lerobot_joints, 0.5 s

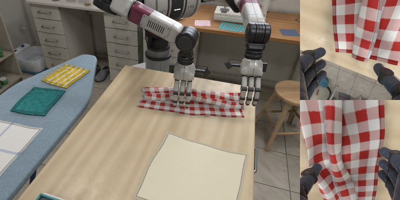R joints 130 31 52 87 114 69 -100, 631 -215 40, 3 -1 -100, 80 -59 3, 102, tips 0 -61 145, 23 59 147, 0 59 146, -23 59 147. L joints 117 -8 50 33 -46 -65 -3, 769 -21 61, 23 -16 -96, -78 56 -28, 85, tips 0 52 145, 23 -51 147, 0 -51 147, -23 -51 146. Torso joints 150. Camera 1321 -705 660, -71 35 -61, 45 89 0
{"right_j1.pos": 129.7, "right_j2.pos": 31.3, "right_j3.pos": 51.5, "right_j4.pos": 87.3, "right_j5.pos": 114.0, "right_j6.pos": 68.9, "right_j7.pos": -99.6, "right_grip.pos": 81, "right_thumb_x.pos": 0.0, "right_thumb_y.pos": -60.5, "right_thumb_z.pos": 145.1, "right_index_x.pos": 23.0, "right_index_y.pos": 59.1, "right_index_z.pos": 146.7, "right_middle_x.pos": 0.0, "right_middle_y.pos": 59.0, "right_middle_z.pos": 146.3, "right_ring_x.pos": -23.0, "right_ring_y.pos": 59.3, "right_ring_z.pos": 146.8, "left_j1.pos": 116.7, "left_j2.pos": -8.2, "left_j3.pos": 50.0, "left_j4.pos": 33.0, "left_j5.pos": -45.9, "left_j6.pos": -64.9, "left_j7.pos": -3.1, "left_grip.pos": 67, "left_thumb_x.pos": 0.0, "left_thumb_y.pos": 51.7, "left_thumb_z.pos": 144.6, "left_index_x.pos": 23.0, "left_index_y.pos": -50.6, "left_index_z.pos": 146.7, "left_middle_x.pos": 0.0, "left_middle_y.pos": -50.6, "left_middle_z.pos": 146.5, "left_ring_x.pos": -23.0, "left_ring_y.pos": -50.5, "left_ring_z.pos": 146.4, "t1.pos": 149.9}

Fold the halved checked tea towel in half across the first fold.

{"right_j1.pos": 130.4, "right_j2.pos": 32.9, "right_j3.pos": 48.8, "right_j4.pos": 89.3, "right_j5.pos": 115.2, "right_j6.pos": 67.2, "right_j7.pos": -83.0, "right_grip.pos": 81, "right_thumb_x.pos": 0.0, "right_thumb_y.pos": -60.7, "right_thumb_z.pos": 144.9, "right_index_x.pos": 23.0, "right_index_y.pos": 58.4, "right_index_z.pos": 146.3, "right_middle_x.pos": 0.0, "right_middle_y.pos": 59.4, "right_middle_z.pos": 146.6, "right_ring_x.pos": -23.0, "right_ring_y.pos": 59.3, "right_ring_z.pos": 146.4, "left_j1.pos": 116.7, "left_j2.pos": -8.3, "left_j3.pos": 50.0, "left_j4.pos": 33.0, "left_j5.pos": -45.9, "left_j6.pos": -64.9, "left_j7.pos": -3.1, "left_grip.pos": 67, "left_thumb_x.pos": 0.0, "left_thumb_y.pos": 52.1, "left_thumb_z.pos": 144.5, "left_index_x.pos": 23.0, "left_index_y.pos": -50.9, "left_index_z.pos": 146.7, "left_middle_x.pos": 0.0, "left_middle_y.pos": -50.6, "left_middle_z.pos": 146.5, "left_ring_x.pos": -23.0, "left_ring_y.pos": -50.9, "left_ring_z.pos": 146.4, "t1.pos": 149.9}
